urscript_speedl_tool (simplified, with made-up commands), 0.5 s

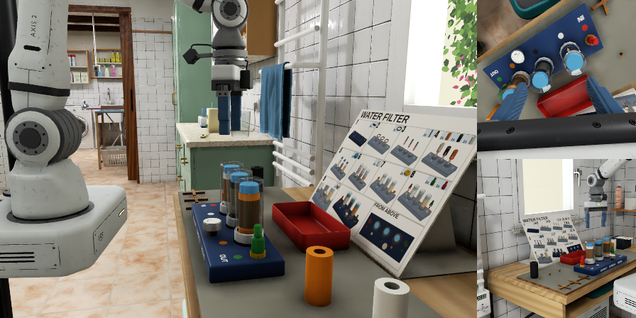R -17 69 759, 0 100 0, 23 0 97, 81. Base. Camera 309, 0 18 98, 100 0 0

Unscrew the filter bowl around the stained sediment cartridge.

speedl(in_tool([0.008, 0.031, 0.035, 0.00, 0.00, 0.68]), a=5)
rq_move(102)
set_base([-0.002, 0.000, 0.000])
